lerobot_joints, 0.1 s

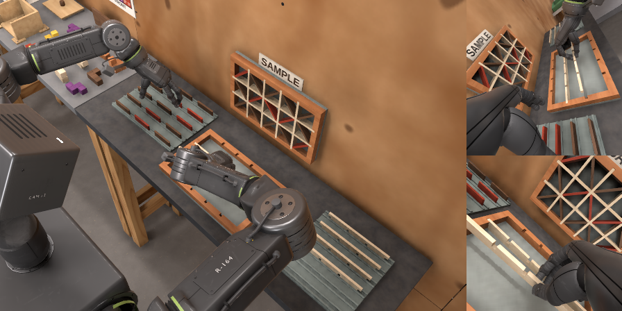R joints 97 6 -112 101 48 -69 105, 505 89 56, 7 7 -100, 99 10 8, 1, tips 13 33 104, 18 47 104, 4 47 101, -9 33 55, -17 33 50. L joints 89 70 -85 89 115 -66 -45, 528 330 143, 0 0 -100, -50 86 0, 81, tips 13 11 103, 20 -89 104, 6 -90 105, -8 -33 56, -18 -33 50. Torso joints 704. Base. Camera 41 -435 995, 45 45 -78, 71 -70 0
{"right_j1.pos": 97.3, "right_j2.pos": 6.5, "right_j3.pos": -112.0, "right_j4.pos": 101.0, "right_j5.pos": 48.3, "right_j6.pos": -68.9, "right_j7.pos": 105.1, "right_grip.pos": 2, "right_thumb_x.pos": 13.2, "right_thumb_y.pos": 32.9, "right_thumb_z.pos": 104.4, "right_index_x.pos": 18.1, "right_index_y.pos": 47.3, "right_index_z.pos": 104.1, "right_middle_x.pos": 3.7, "right_middle_y.pos": 46.6, "right_middle_z.pos": 101.5, "right_ring_x.pos": -8.5, "right_ring_y.pos": 33.4, "right_ring_z.pos": 55.2, "right_little_x.pos": -17.4, "right_little_y.pos": 32.8, "right_little_z.pos": 50.0, "left_j1.pos": 88.7, "left_j2.pos": 69.9, "left_j3.pos": -85.2, "left_j4.pos": 89.5, "left_j5.pos": 114.7, "left_j6.pos": -65.7, "left_j7.pos": -45.1, "left_grip.pos": 100, "left_thumb_x.pos": 12.7, "left_thumb_y.pos": 10.6, "left_thumb_z.pos": 103.2, "left_index_x.pos": 19.7, "left_index_y.pos": -89.0, "left_index_z.pos": 104.3, "left_middle_x.pos": 5.5, "left_middle_y.pos": -89.5, "left_middle_z.pos": 105.2, "left_ring_x.pos": -8.4, "left_ring_y.pos": -33.4, "left_ring_z.pos": 55.7, "left_little_x.pos": -18.2, "left_little_y.pos": -32.7, "left_little_z.pos": 50.0, "t1.pos": 703.8, "forward.pos": 0.0, "left.pos": 0.0, "turn_left.pos": 0.0}

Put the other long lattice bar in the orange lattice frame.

{"right_j1.pos": 97.3, "right_j2.pos": 4.4, "right_j3.pos": -112.5, "right_j4.pos": 100.5, "right_j5.pos": 48.2, "right_j6.pos": -72.4, "right_j7.pos": 106.8, "right_grip.pos": 0, "right_thumb_x.pos": 14.1, "right_thumb_y.pos": 44.6, "right_thumb_z.pos": 100.4, "right_index_x.pos": 17.6, "right_index_y.pos": 41.5, "right_index_z.pos": 101.9, "right_middle_x.pos": 3.9, "right_middle_y.pos": 42.3, "right_middle_z.pos": 99.4, "right_ring_x.pos": -8.6, "right_ring_y.pos": 33.5, "right_ring_z.pos": 54.8, "right_little_x.pos": -17.7, "right_little_y.pos": 32.8, "right_little_z.pos": 50.3, "left_j1.pos": 88.7, "left_j2.pos": 69.9, "left_j3.pos": -85.2, "left_j4.pos": 89.4, "left_j5.pos": 114.7, "left_j6.pos": -65.7, "left_j7.pos": -45.1, "left_grip.pos": 100, "left_thumb_x.pos": 12.6, "left_thumb_y.pos": 10.4, "left_thumb_z.pos": 103.3, "left_index_x.pos": 19.2, "left_index_y.pos": -89.1, "left_index_z.pos": 104.2, "left_middle_x.pos": 5.5, "left_middle_y.pos": -89.6, "left_middle_z.pos": 105.3, "left_ring_x.pos": -8.5, "left_ring_y.pos": -33.5, "left_ring_z.pos": 55.6, "left_little_x.pos": -17.9, "left_little_y.pos": -32.8, "left_little_z.pos": 50.4, "t1.pos": 703.8, "forward.pos": 0.1, "left.pos": 0.1, "turn_left.pos": 0.0}
